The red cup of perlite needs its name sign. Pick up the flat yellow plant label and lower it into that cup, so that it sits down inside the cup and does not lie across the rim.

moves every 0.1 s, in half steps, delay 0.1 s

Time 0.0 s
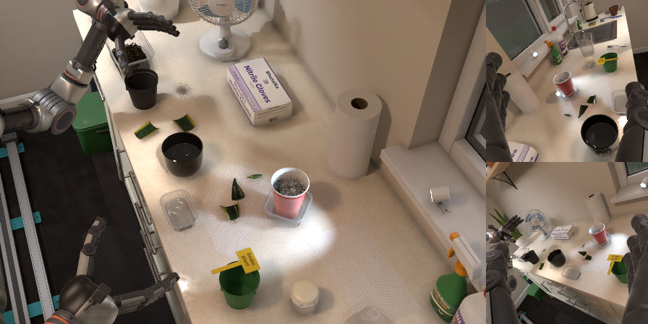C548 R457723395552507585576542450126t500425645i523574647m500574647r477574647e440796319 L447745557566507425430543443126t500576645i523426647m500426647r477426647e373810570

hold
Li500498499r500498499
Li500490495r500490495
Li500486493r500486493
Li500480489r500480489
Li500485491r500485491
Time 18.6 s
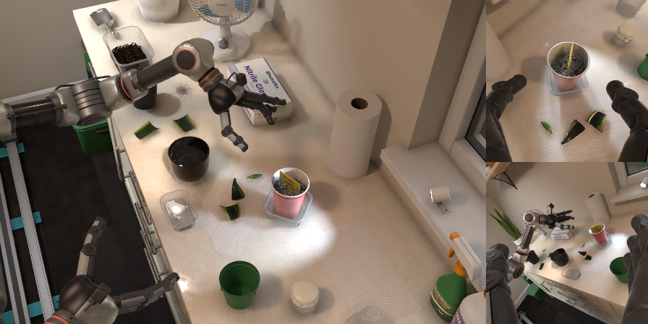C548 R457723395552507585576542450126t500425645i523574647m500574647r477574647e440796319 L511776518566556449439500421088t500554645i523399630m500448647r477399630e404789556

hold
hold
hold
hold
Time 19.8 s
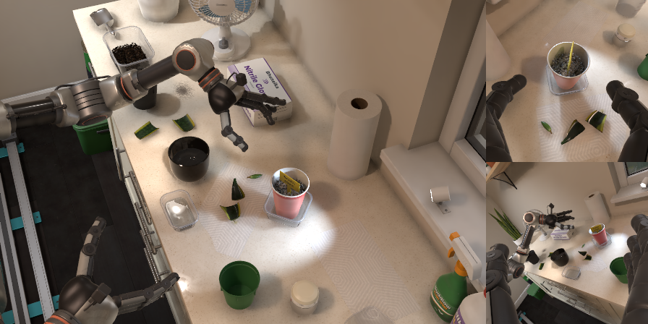C548 R457723395552507585576542450126t500425645i523574647m500574647r477574647e440796319 L511776518566556449439500421088t500554645i523399630m500448647r477399630e404789556

hold
hold
hold
hold
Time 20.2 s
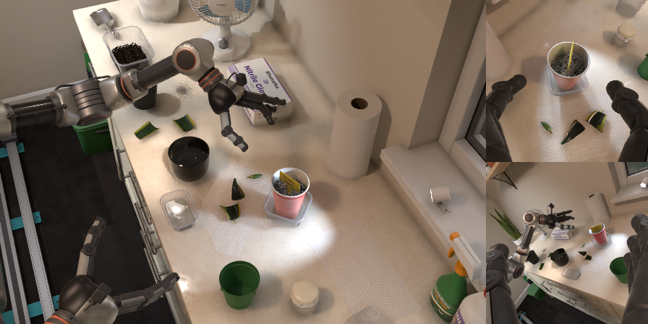C548 R457723395552507585576542450126t500425645i523574647m500574647r477574647e440796319 L511776518566556449439500421088t500554645i523399630m500448647r477399630e404789556

hold
hold
hold
hold
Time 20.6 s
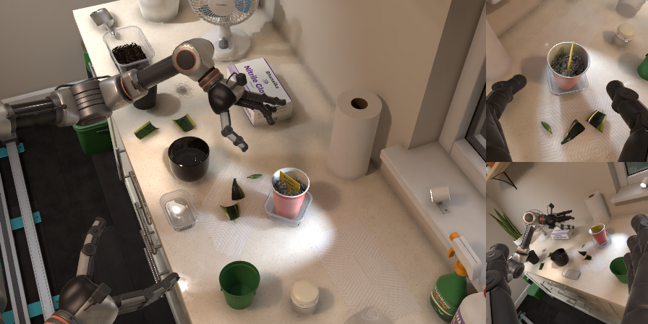C548 R457723395552507585576542450126t500425645i523574647m500574647r477574647e440796319 L511776518566556449439500421088t500554645i523399630m500448647r477399630e404789556

hold
hold
hold
hold
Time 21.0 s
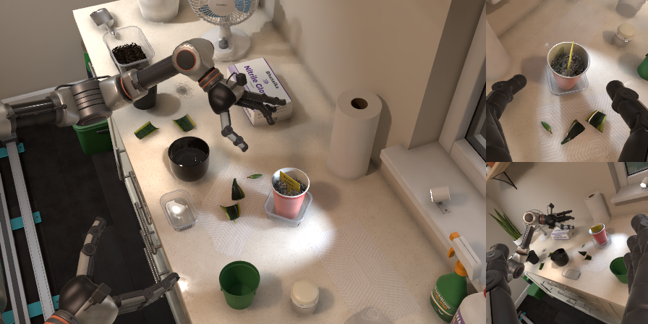C548 R457723395552507585576542450126t500425645i523574647m500574647r477574647e440796319 L511776518566556449439500421088t500554645i523399630m500448647r477399630e404789556

hold
hold
hold
hold
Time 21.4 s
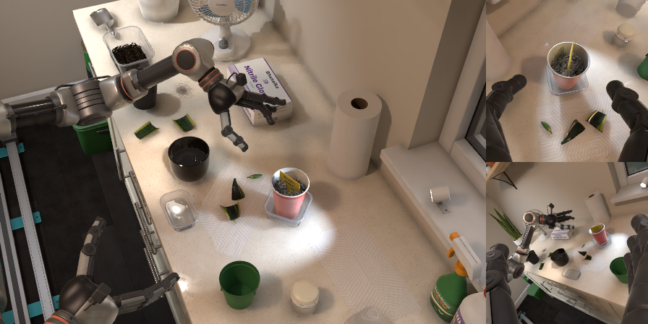C548 R457723395552507585576542450126t500425645i523574647m500574647r477574647e440796319 L511776518566556449439500421088t500554645i523399630m500448647r477399630e404789556

hold
hold
hold
hold
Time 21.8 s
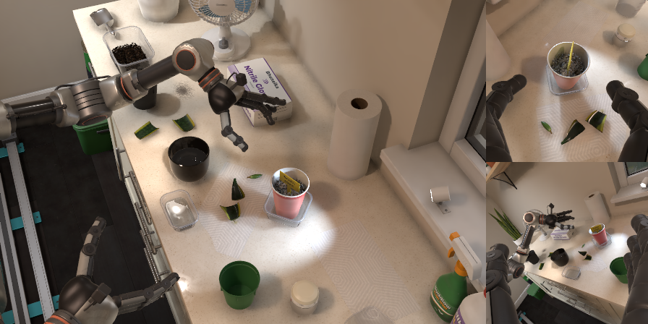C548 R457723395552507585576542450126t500425645i523574647m500574647r477574647e440796319 L511776518566556449439500421088t500554645i523399630m500448647r477399630e404789556

done
